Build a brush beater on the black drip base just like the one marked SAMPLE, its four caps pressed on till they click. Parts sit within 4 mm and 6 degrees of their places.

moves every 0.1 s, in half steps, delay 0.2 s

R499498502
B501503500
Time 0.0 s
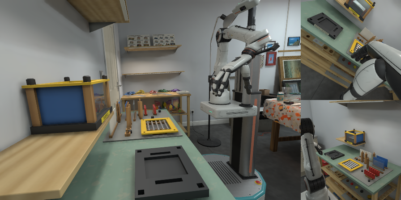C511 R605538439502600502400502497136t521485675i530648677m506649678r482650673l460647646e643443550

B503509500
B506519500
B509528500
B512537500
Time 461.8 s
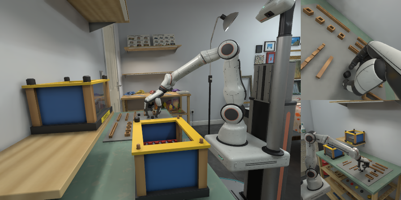C511 R500586515499600502400499497021t521537676i522597678m509562606r486557594l470556584e612480470

R500502500
hold
R500500500
hold
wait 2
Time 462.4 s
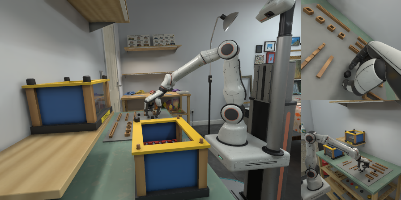C511 R500586515499600502400499497022t522536676i522597678m509562606r486557594l470556584e612480470

hold
Rt499500501
Rt499502501i499498500
R502500500t500506500i500495500
Rt500507500i500494500
Rt500507500i500494500
Rt500506500i500494500
Rt500507499i501494500
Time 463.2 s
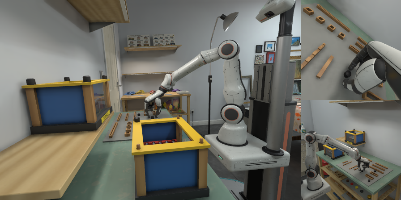C511 R500586515499600502400499497015t521540677i522593678m509562606r486557594l470556584e612480470

Rt500507499i501494500
Rt500506500i501494500
Rt500504498i500495498m500500499r500500499
Rt501509497i501491497m500500496r500500496l500500497
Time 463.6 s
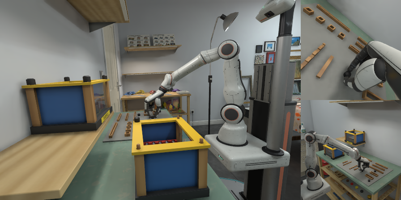C511 R500586515499600502400499497006t521546677i522586679m509562606r486557594l470556584e612480470

Rt501513495i502487495m500499495r500500496l501500496
Rt501512497i502490497m500500495r500500496l501501496
Rt501507498i501494498m500500495r500500496l501501496
Rt500505499i500496499m500500496r500500496
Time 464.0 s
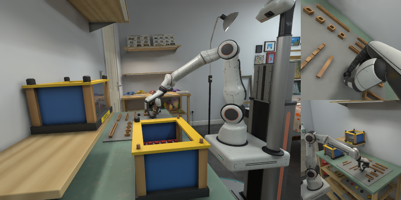C511 R500586515499600502400499497004t521547676i522584678m509562602r486557590l470556581e612480470

Rm500500496r500501496l500501497
R500498498m500500496r500501497l500501497
R500488500i501494498m500500496r500501497
R502474500
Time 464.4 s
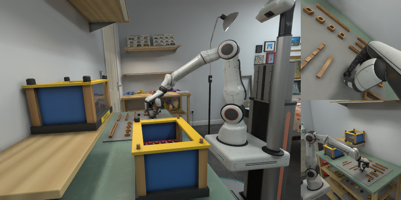C511 R500586515499600502400499497006t521547677i522585678m509562596r486558585l470557577e612480470

R502454494m500501498r499502499
R501442484
R497438466i500495499
R494442448t502508498i501494498r500501499l500501499
